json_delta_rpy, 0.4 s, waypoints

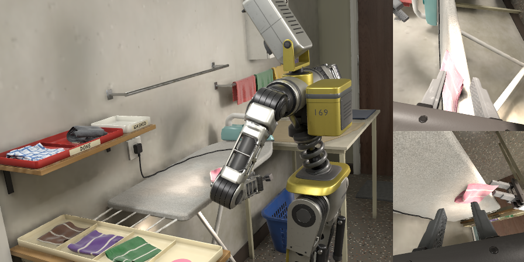R 369 -229 993, 24 67 -71, -94 33 0, 40. L 315 -20 881, 68 -69 -24, -4 29 -96, 39. Base. Camera -522 1469 1513, 55 -80 -24, -83 -54 -10

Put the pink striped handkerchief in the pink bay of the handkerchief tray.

{"right": {"rotation": {"roll": 0.0, "pitch": 0.0, "yaw": -0.1}, "grip": 0.37}, "left": {"position": {"x": 0.9, "y": 1.7, "z": 3.5}, "rotation": {"roll": 0.0, "pitch": 0.0, "yaw": -0.5}, "grip": 0.17}, "base": {"forward": 0.1, "left": -0.1, "turn_left": 0.0}}
